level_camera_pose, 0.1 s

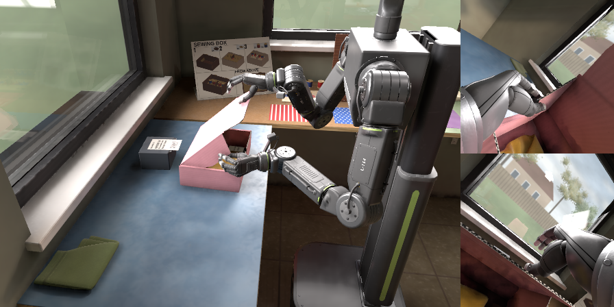R 13 481 1155, -67 74 10, -73 -67 11, 39, tips 13 15 105, 18 67 105, 3 66 105, -11 67 102, -23 69 91. L -32 617 984, -86 0 50, 50 -1 86, 1, tips 12 -29 105, 18 -42 106, 4 -44 104, -11 -40 102, -23 -40 92. Base. Camera 753, -1 52 85, 100 1 0
R503620539433574510427433511039t500500500i500500500m500500500r500500500l500500500 L492654496414500550550499586001t500500500i500500500m500500500r500500500l500500500 B500500500

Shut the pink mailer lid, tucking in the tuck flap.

R505624538437577510424436511043t500496500 L492654496414500550550499586000t502495499i499503499m500501500r500501500
